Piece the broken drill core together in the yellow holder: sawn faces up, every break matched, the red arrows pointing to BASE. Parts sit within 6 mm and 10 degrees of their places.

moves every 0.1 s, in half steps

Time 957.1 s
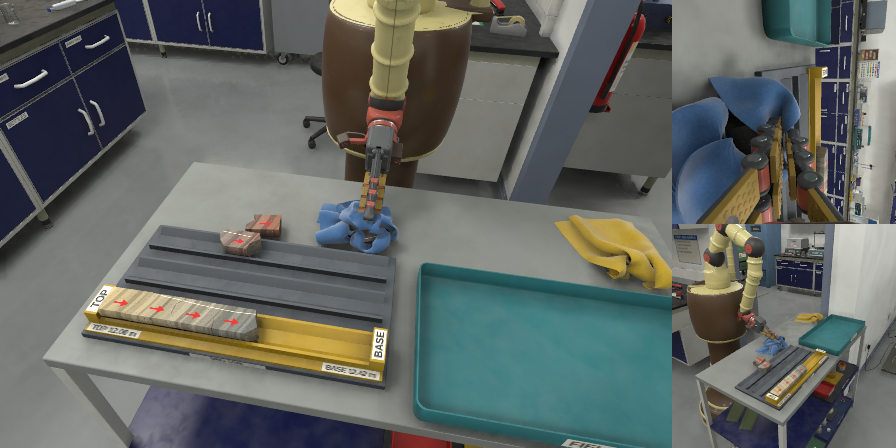C542 R520631403484540410493408460002e526503435

R498502490
R498502490
R496500489
R496500489
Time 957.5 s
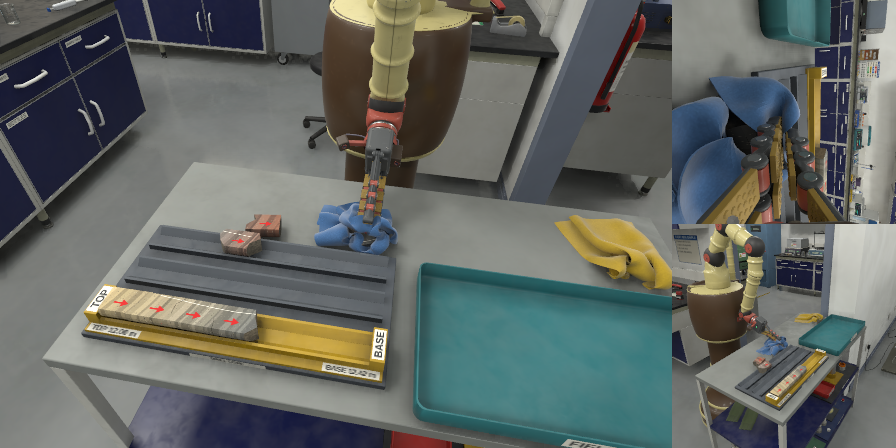C542 R520631401484540410493409460002e526503435

R496500489
R496502489
R496500489
R497500487
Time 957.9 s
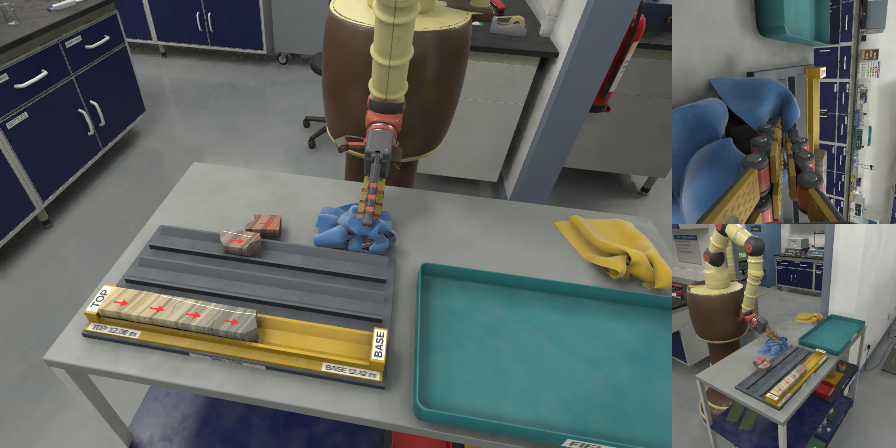C542 R519631399484541410493409460002e526502434

R497500487
R496502486
R496502486
R494502485
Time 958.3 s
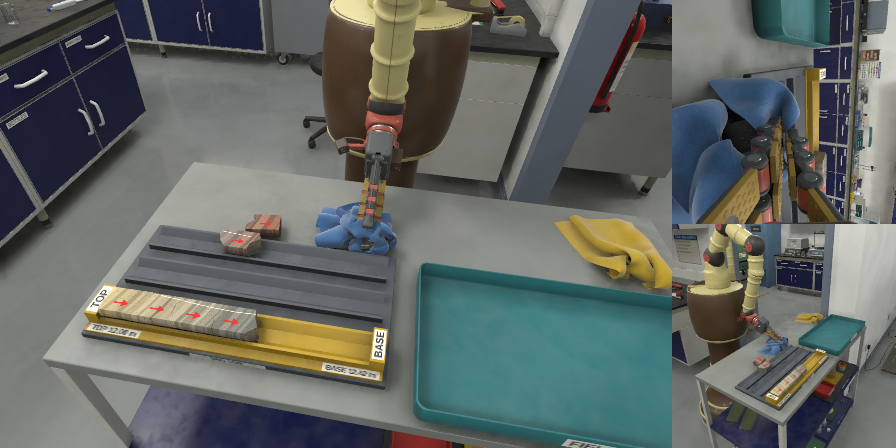C542 R519631397484541410493409460002e526501434

R493502484
R492502481
R499498502500500500500
R499500507
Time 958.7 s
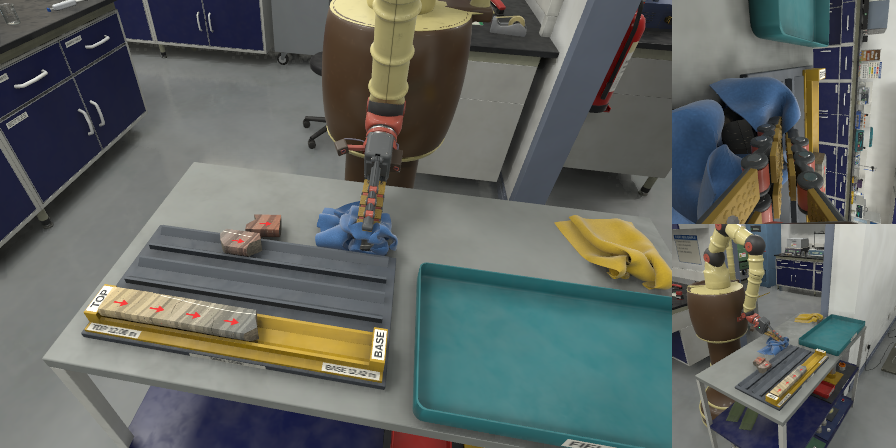C542 R519631395484541410493409460002e526501434

hold
hold
hold
hold
R497500500
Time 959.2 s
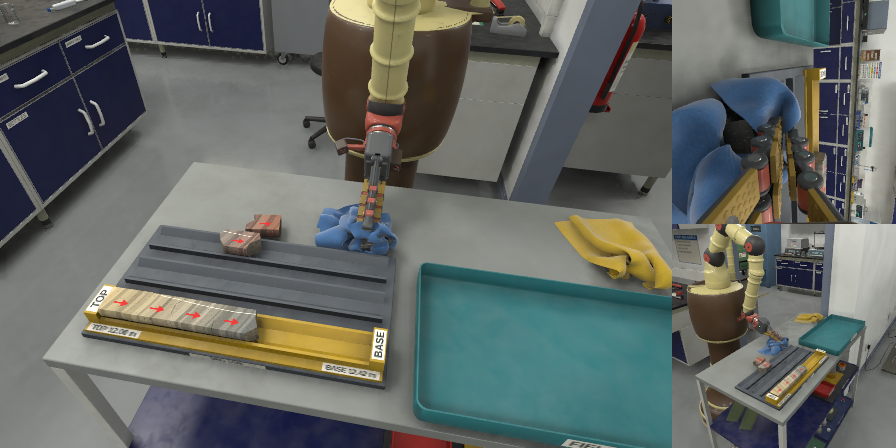C542 R519631396484541410493409460002e526501434

R496502499
R497502495
R496500492
R496500489
